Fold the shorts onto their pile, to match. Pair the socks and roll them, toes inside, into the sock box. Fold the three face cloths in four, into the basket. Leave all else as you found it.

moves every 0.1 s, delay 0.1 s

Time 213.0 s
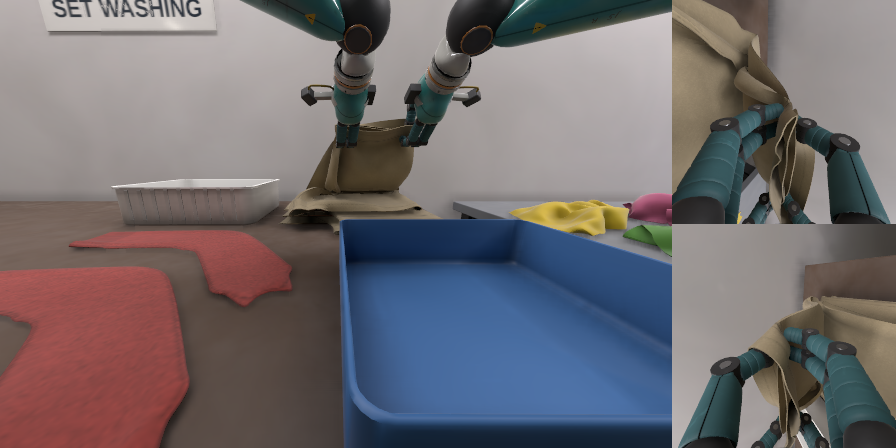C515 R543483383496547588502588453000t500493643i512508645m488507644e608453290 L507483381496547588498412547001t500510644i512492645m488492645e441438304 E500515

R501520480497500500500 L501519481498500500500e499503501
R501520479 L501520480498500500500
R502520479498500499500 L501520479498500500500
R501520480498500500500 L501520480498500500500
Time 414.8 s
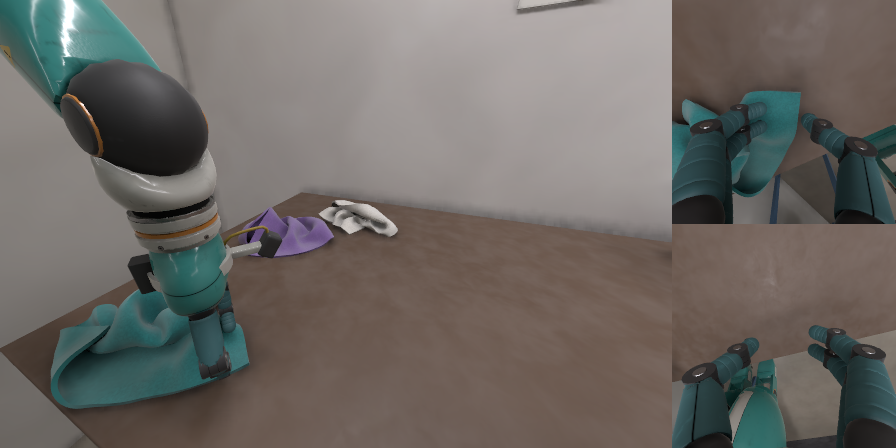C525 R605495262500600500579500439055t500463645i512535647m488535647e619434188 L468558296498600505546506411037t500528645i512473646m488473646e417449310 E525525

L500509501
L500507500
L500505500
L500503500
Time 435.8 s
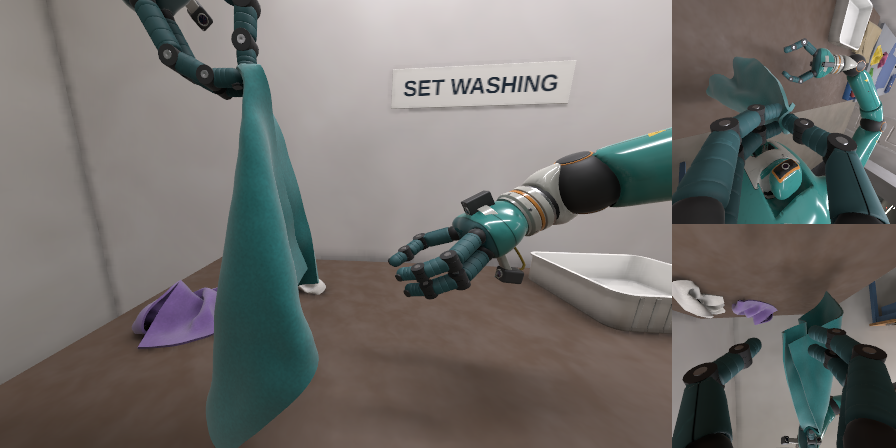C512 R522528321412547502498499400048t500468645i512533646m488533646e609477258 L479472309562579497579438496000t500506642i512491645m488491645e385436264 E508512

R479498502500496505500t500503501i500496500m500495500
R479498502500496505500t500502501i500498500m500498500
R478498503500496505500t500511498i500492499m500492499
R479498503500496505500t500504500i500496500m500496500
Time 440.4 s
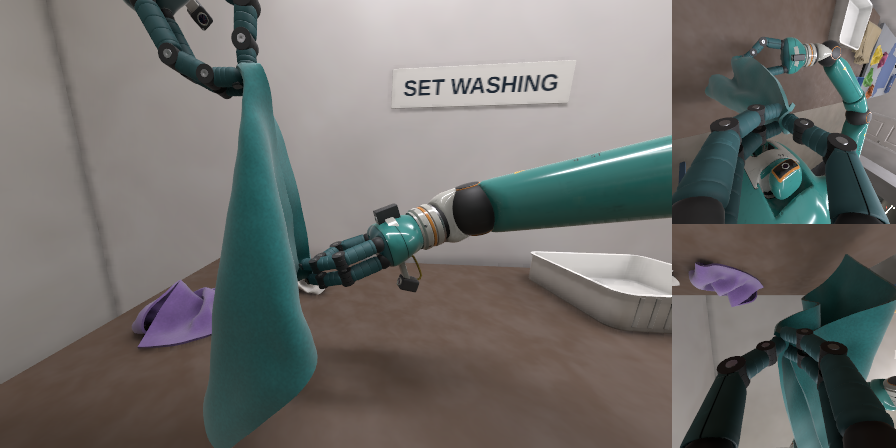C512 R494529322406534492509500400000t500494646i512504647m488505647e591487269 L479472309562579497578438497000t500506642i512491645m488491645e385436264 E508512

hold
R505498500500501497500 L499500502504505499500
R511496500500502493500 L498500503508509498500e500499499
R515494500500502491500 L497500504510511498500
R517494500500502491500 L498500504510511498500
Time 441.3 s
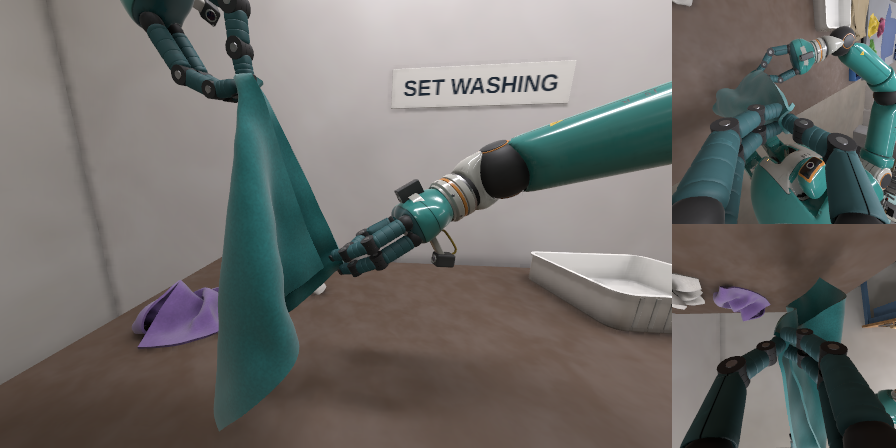C512 R507524322416554496503498400000t500494646i512504647m488505647e598471266 L477472313566576498569439460000t500506642i512491645m488492645e384439264 E508512

R525486500500501492500 L498504508510511498500m500514493
R525486500500502492500 L499505509510511498500
R526484501500502491500 L499507510510511498500
R525482501500502491500 L499507510509512498500
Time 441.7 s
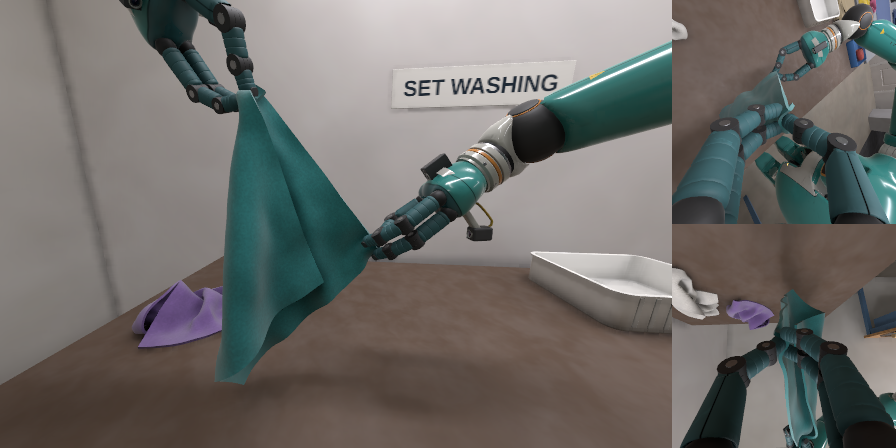C512 R518518323423564499500498400000t500494646i512504647m488505647e602461262 L476475317568574498559444441000t500506642i512491645m488492645e384442266 E508512

R524481500500502491500 L500508510509512497500
R523481499500502491500 L502509509510511497500
R523480500499502491500e502474491 L503509509510511498500
R522480500499501491500e500476492 L503510510510511498500
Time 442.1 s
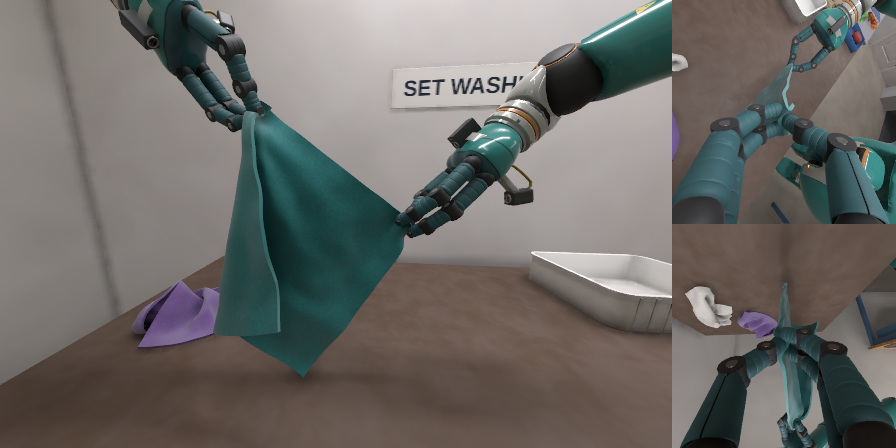C512 R529510322432573501496498400000t500494646i512504647m488505647e605450258 L477478321570572497545452425000t500506642i512491645m488492645e385445269 E508512

R520480500500501491500e500478492 L504512510510511498500
R518479500500502492500e499479491 L505510510510511497500
R517480500500502492500e498481492 L506510509509511497500
R515479501500502491500m500480489 L507510508510511498500
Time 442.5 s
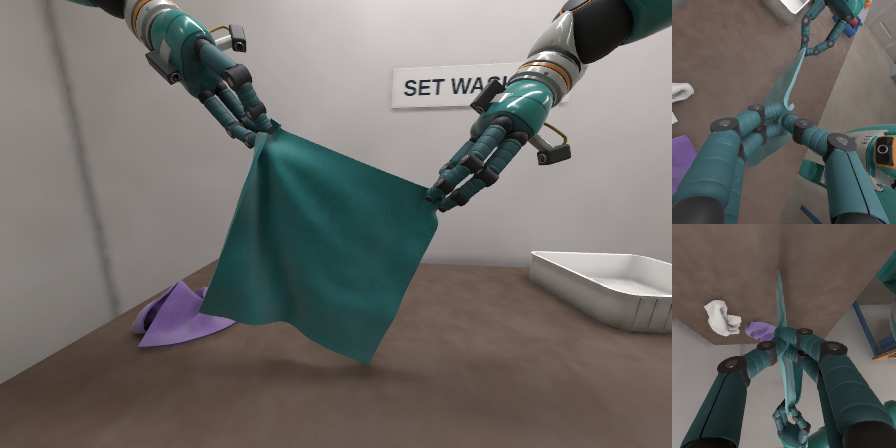C512 R537501322441581503493499400000t500495646i512503647m488505647e604441254 L479483325572569495530463412000t500506642i512491645m488492645e387449273 E508512

R513483500499502490500 L507512508510511498500
R511482500500502491500 L507509508510511498500
R510484500500502491500 L507509507509512498500
R509486500499502491500 L507508506509512498500
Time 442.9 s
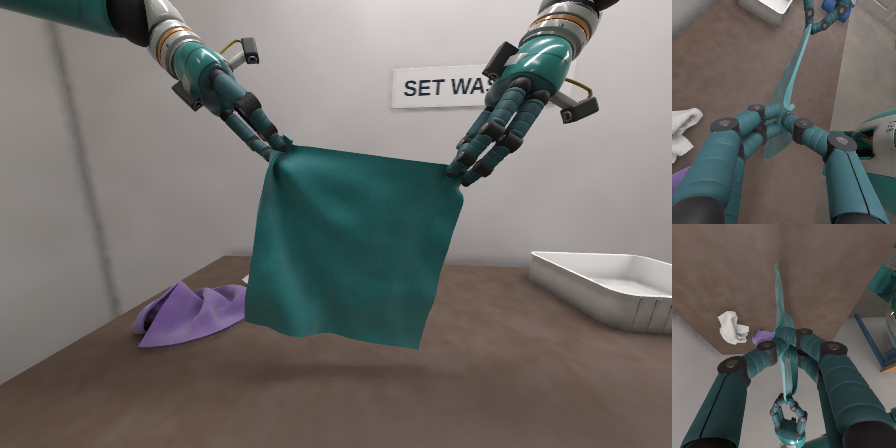C512 R543493322453588504490499401000t500495646i512503647m488505647e602434253 L483487329573568492513476404000t500506642i512491645m488492645e391454277 E508512

R506488501500502491500 L506507505510511497500
R504490501500502492500 L505505504509510497500e505504505
R502494500500501495500 L502503502506506499500
L501501501
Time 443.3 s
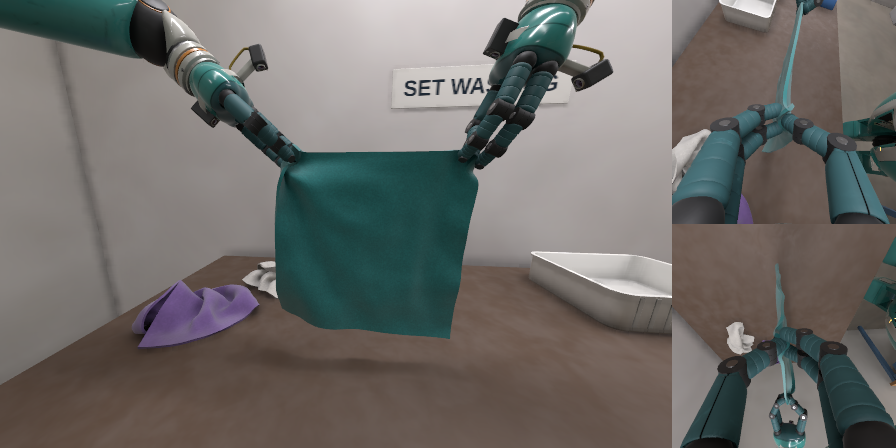C512 R545489323463593505487500401000t500495646i512503647m488505647e599430252 L485490330574567490499487401000t500505642i512491645m488492645e393456279 E508512

hold
hold
hold
hold
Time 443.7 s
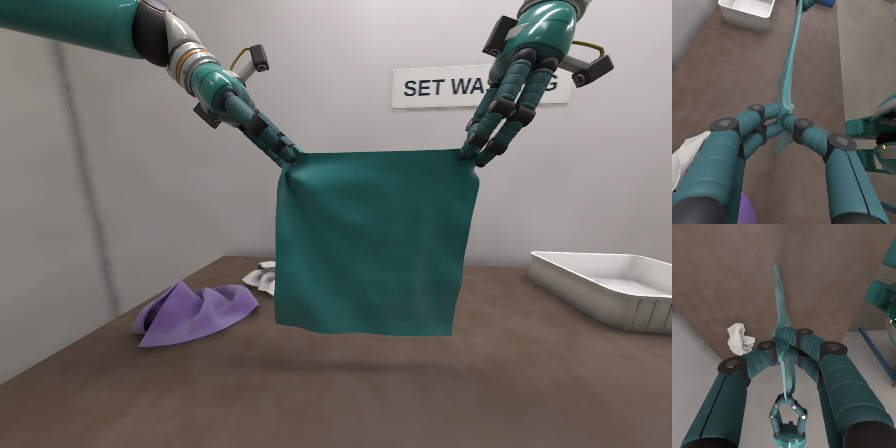C512 R545489323463593505487500401000t500495646i512503647m488505647e599430252 L485490330574567491499488401000t500505642i512491645m488492645e393456279 E508512

hold
hold
hold
hold
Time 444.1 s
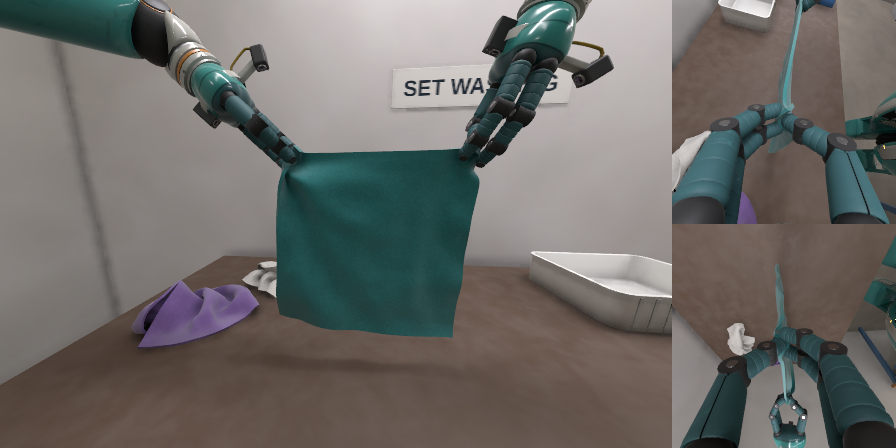C512 R545489323463593505487500401000t500495646i512503647m488505647e599430252 L485490330574567491499488401000t500505642i512491645m488492645e393456279 E508512

hold
hold
hold
hold
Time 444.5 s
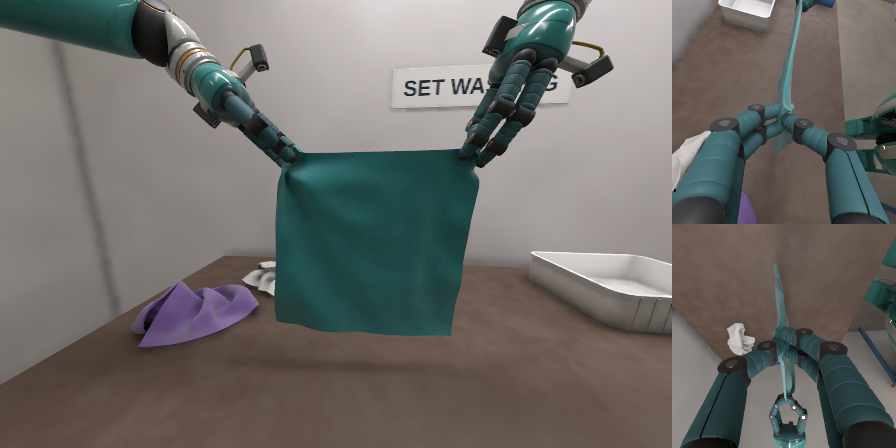C512 R545489323463593505487500401000t500495646i512503647m488505647e599430252 L485490330574567491499488401000t500505642i512491645m488492645e393456279 E508512

hold
hold
hold
hold
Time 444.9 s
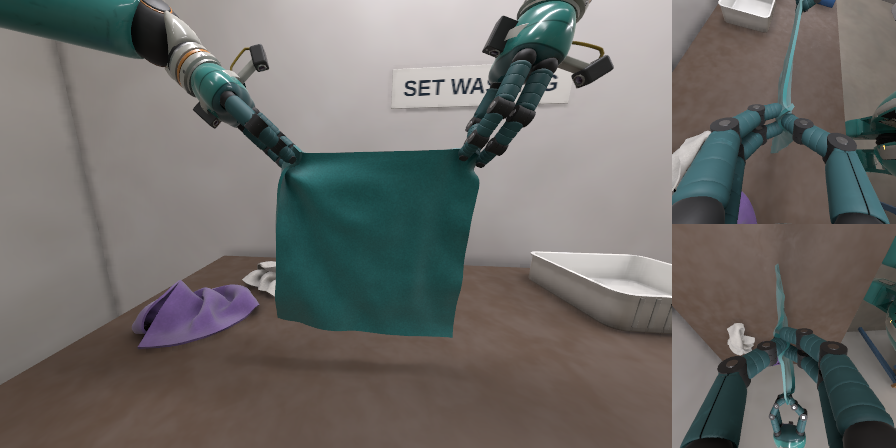C512 R545489323463593505487500401000t500495646i512503647m488505647e599430252 L485490330574567491499488401000t500505642i512491645m488492645e393456279 E508512

hold
hold
hold
hold
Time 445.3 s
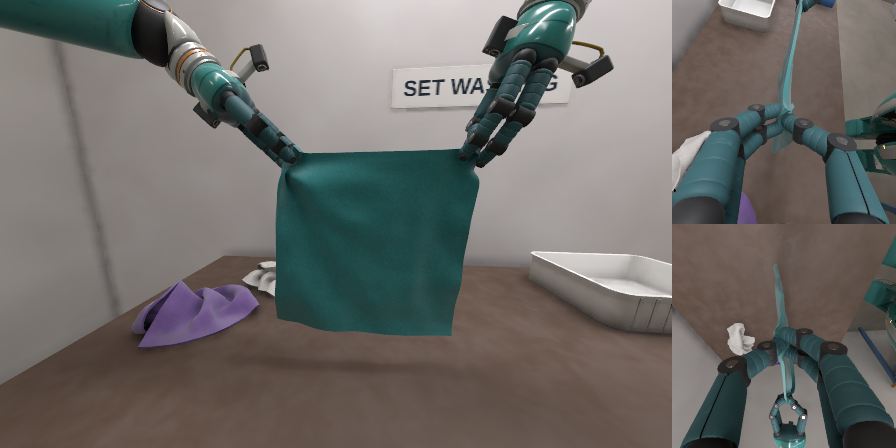C512 R545489323463593505487500401000t500495646i512503647m488505647e599430252 L485490330574567491499488401000t500505642i512491645m488492645e393456279 E508512

hold
R501504499 L500505499
R500509499 L500510499
R500515499 L499516499
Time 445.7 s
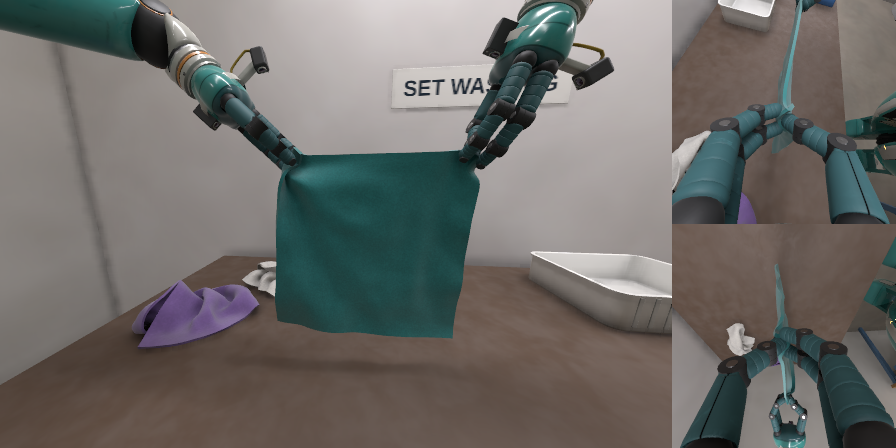C512 R545491322463593505487500401000t500495646i512503647m488505647e599431252 L485492330574567491499488401000t500505642i512491645m488492645e392457279 E508512

R500518499 L499521499500501500500
R500520499 L499523499
R500519498 L500521498
R500517496 L499518496
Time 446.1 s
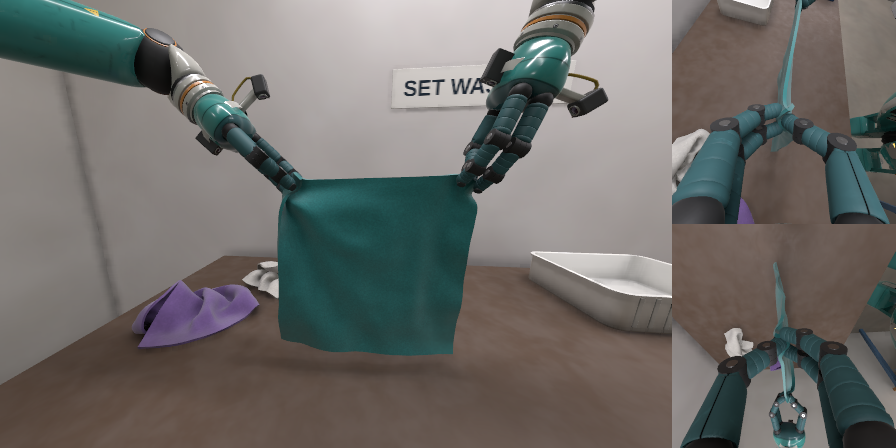C512 R545499322463593505487500401000t500495646i512503647m488505647e601433253 L485501330574567490498488401000t500505642i512491645m488492645e392461279 E508512

R500514494 L499516494
R499513491 L498515491
R498512489 L498514489
R498512487 L498513487
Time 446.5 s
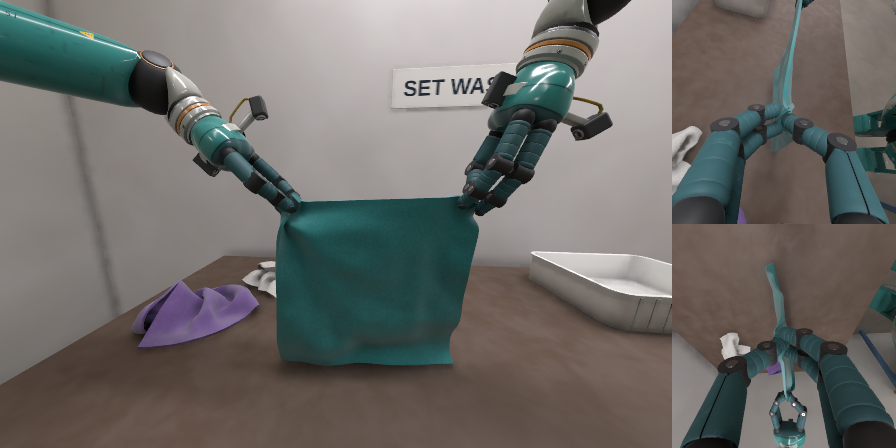C512 R544505318463593505487500401000t500495646i512503647m488505647e603435252 L484507326574567490498488401000t500506642i512491645m488492645e389463278 E508512

R499512485 L498513485
R499513484 L498513484e492499493
R498513485 L498513485499500500500
R498514485 L498514485498498499500
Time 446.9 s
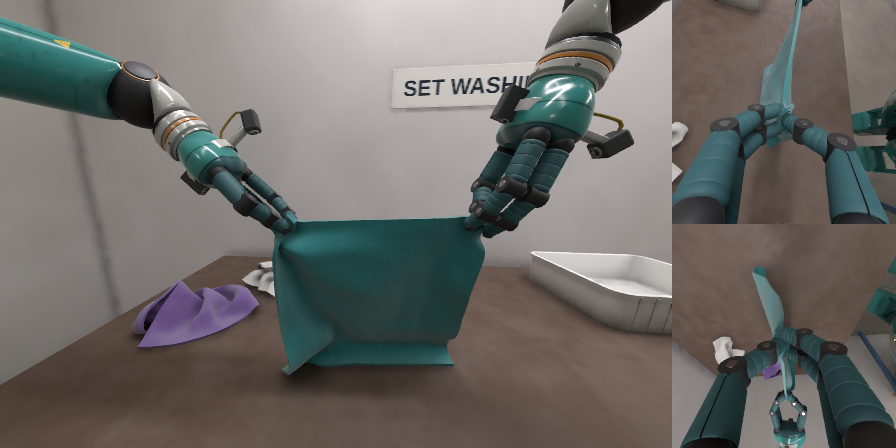C512 R544511312463593505487500401000t500495646i512503647m488505647e606435250 L483513320574567490498488401000t500506642i512491645m488492645e386464275 E508512

R498515484e504498495 L497516484496497498500
R498515483 L497515483495497498500
R498515482 L497515483495496498500
R498516482 L498516482495496498500
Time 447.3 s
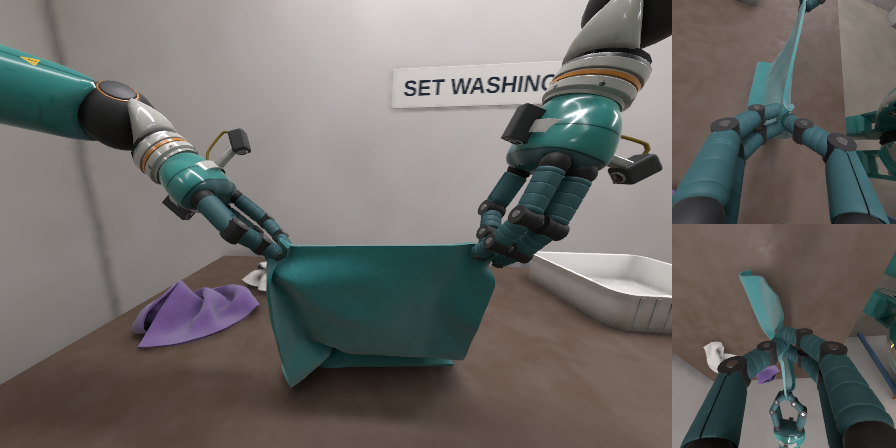C512 R543518305463593505487500401000t500495646i512503647m488505647e607435248 L482520313576564490503481402000t500506642i512491645m488492645e382466272 E508512

R498516482 L498516482495497498500
R498515482 L498515482496497499500
R498514483 L498514482496497499500
R498514483 L497514482497498499500
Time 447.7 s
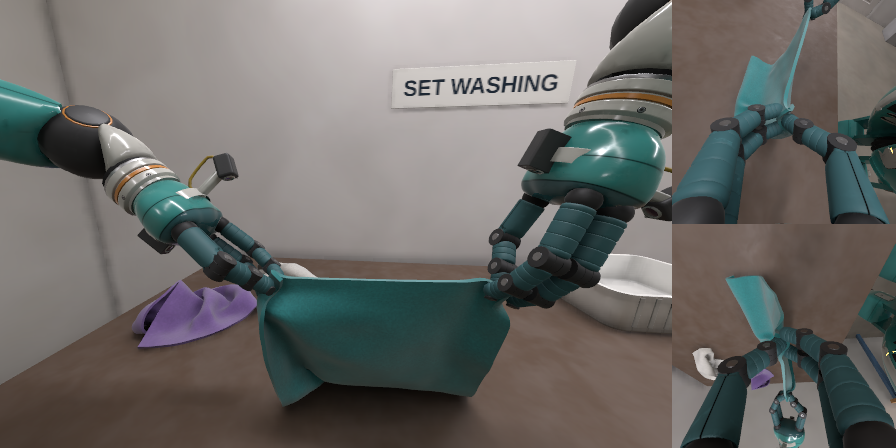C512 R542525297463593505487500401000t500495646i512503647m488505647e609435246 L482527305578562490507475404000t500506642i512491645m488492645e378469268 E508512

R498514482 L497515482
R498514481 L498514482
R497514481 L498514482e495500494
R497514482 L497514482e496500495
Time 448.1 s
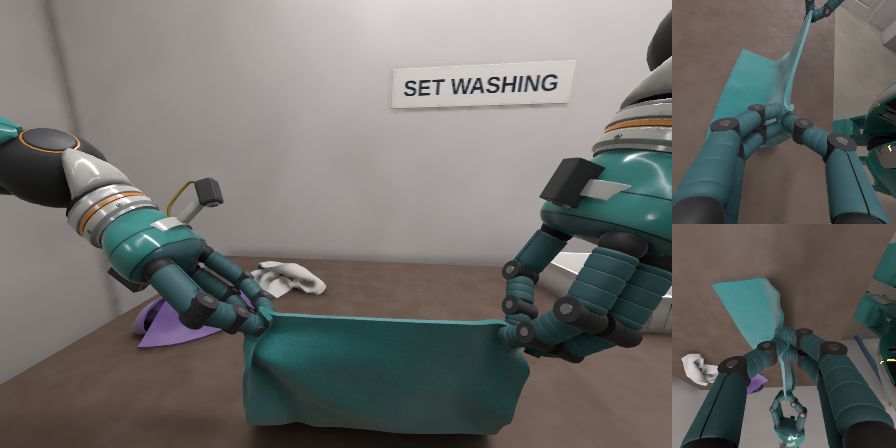C512 R541531289463593505487500401000t500495646i512503647m488505647e610435246 L480533297578562490508474404000t500506642i512491645m488492645e376470266 E508512

R498514482 L497514482
R498513484e498498502 L498513484
R498509487500500501500e497497501 L499509487
R499507491e499501501 L498507490
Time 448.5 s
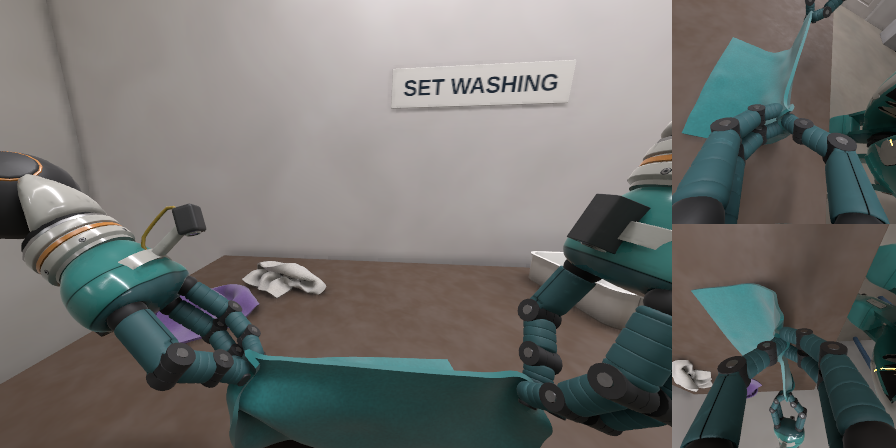C512 R540536282463593505487500401000t500495646i512503647m488505647e609434246 L480538290578562489508473404000t500506642i512491645m488492645e374471264 E508512

R499504494e502503500 L499504494
R500503496e502504500 L500503497
hold
hold
